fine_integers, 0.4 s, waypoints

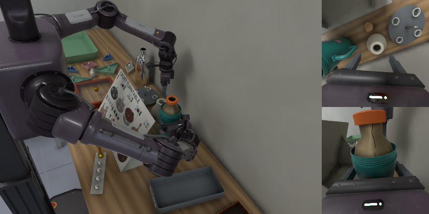R 562 7 923, 8 98 -17, 100 -8 0, 103. L 617 180 957, 0 0 -100, 44 90 0, 84. Base. Camera 82 -700 1697, 40 66 -64, 89 -46 8
56180,656,92254,-13944,-12881,-11792,10326,61673,17972,95727,7122,30567,31,8405,0,0,0

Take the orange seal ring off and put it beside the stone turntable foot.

56181,686,92247,-13958,-12870,-11782,9331,59930,12494,103797,10649,29513,50,7605,-16,13,1
